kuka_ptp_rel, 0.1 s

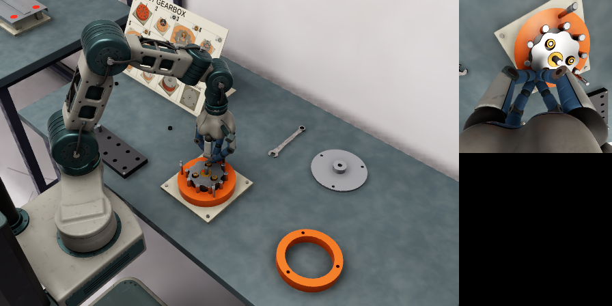R joints -56 84 20 105 8 58 -145, 456 -55 942, -10 -3 -99, -35 94 0, 7, tips 0 -12 157, 13 0 157, 0 13 157, -13 0 157. Torso joints 592. Base. Camera -242 -740 1966, 52 46 -72, 67 -74 0

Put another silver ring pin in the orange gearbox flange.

PTP_REL {A1 0.08, A2 -0.06, A3 0.29, A4 0.02, A5 -0.07, A6 -0.30, A7 0.06}
GRIP(0.0)
